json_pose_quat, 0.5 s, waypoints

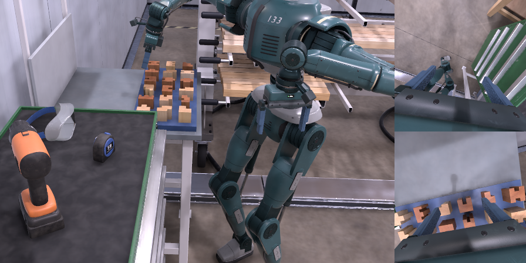R 334 -431 149, 21 -13 -97, -53 -85 0, 97. L 301 340 233, 0 0 -100, 94 -34 0, 110. Base. Camera 1047 1070 825, -47 -72 -52, -85 52 4
{"right": {"position": [0.334, -0.431, 0.149], "rotation": [0.035, 0.954, -0.271, 0.120], "gripper": 0.097}, "left": {"position": [0.301, 0.340, 0.233], "rotation": [0.001, 0.820, 0.572, 0.000], "gripper": 0.110}, "base": [0.000, 0.000, 0.000]}

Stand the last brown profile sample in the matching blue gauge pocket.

{"right": {"position": [0.354, -0.432, 0.210], "rotation": [0.014, 0.961, -0.272, 0.055], "gripper": 0.110}}
